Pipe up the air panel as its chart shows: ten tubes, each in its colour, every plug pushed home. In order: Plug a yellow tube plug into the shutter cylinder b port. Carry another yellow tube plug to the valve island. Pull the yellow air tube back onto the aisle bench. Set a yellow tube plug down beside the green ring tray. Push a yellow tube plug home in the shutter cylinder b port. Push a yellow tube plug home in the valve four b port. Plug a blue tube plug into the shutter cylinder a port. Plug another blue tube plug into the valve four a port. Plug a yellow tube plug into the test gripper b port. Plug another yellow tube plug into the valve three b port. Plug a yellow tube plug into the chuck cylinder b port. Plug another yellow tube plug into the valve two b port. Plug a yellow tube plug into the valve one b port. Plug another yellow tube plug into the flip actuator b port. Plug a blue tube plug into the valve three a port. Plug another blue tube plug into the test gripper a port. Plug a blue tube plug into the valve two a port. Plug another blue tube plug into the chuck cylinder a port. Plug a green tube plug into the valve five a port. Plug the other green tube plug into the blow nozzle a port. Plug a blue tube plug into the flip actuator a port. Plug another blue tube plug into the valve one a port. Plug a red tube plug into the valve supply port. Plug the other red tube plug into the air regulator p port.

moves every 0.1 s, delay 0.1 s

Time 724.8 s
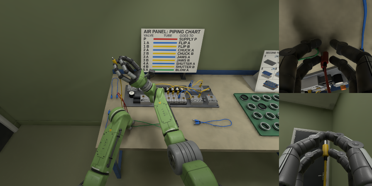C546 R480584376432428508521492598000t518494647i518506648m482512647r482488646e540627292 L478683360498589546408480535011t518514647i518486647m482485647r482515647e458641261 E500546

Lt500494500i500506500m500505500r500495500
Lt500494500i500506500m500501500r500499500
Lt500495499i500506499r500500499
Lt500497498i500505497m500507497r500492497
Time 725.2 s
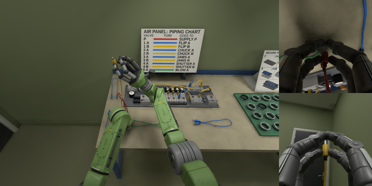C546 R480584376432428508521492598000t518494647i518506648m482512647r482488646e540627292 L478683360498589546408480535000t518507647i518492647m482487648r482513648e458641261 E500546

Lt500496497i500507496m500511496r500488496
Li500507496m500511496
hold
Lr500490496
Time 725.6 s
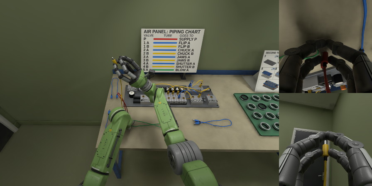C546 R480584376432428508521492598000t518494647i518506648m482512647r482488646e540627292 L478683360498589546408480535000t518506646i518494646m482488647r482512647e458641261 E500546

hold
hold
R502497499 L500499499499501500500
R504495499 L500499499498502500500
R507493499 L500499499498503500500
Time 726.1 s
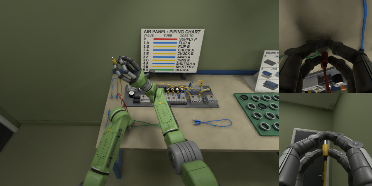C546 R481583376432428508521492598000t518494647i518506648m482512647r482488646e541627292 L478683360499589545409481536000t518506646i518494646m482488647r482512647e458641261 E500546

R509492499500500501500 L500498500498503500500
R510490500 L499498500498504500500
R511490500500500501500 L499498500497505500500
R510489500501500501500 L499498500496506500500
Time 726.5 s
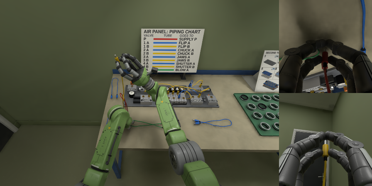C546 R484580376432427509521492598000t518494647i518506648m482512647r482488646e541626292 L477683361501590543410482541000t518506646i518494646m482488647r482512647e458641262 E500546

R510489499 L500498500496506500500
R510489499500500501500 L499498500497505500500
R510490499500500502500 L499498500497505500500
R509489499 L499498500497505500500
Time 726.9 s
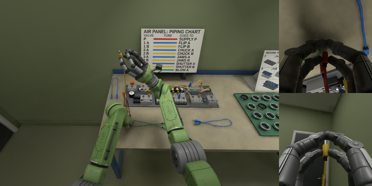C546 R488576377433426508521492598000t518494647i518506648m482511647r482488646e543626292 L477682361504593538414484549000t518506646i518494646m482488647r482512647e458639265 E500546

R510489500 L500498500497505500500
R510489500500500501500 L500499500496505500500
R510489500 L499498501496505500500
R509489500501500501500 L499498501497505500500
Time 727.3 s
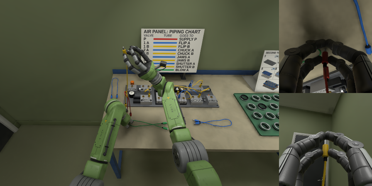C546 R492572377434425508521492598000t518494647i518506648m482511647r482488646e544625293 L477682362507594533418487556000t518506646i518494646m482488647r482512647e458638268 E500546

R509490500501500501500 L500498500497505500500
R510490499 L499498500497505500500
R510490499500500502500 L499499500496505500500
R510489500 L499498500497505499500
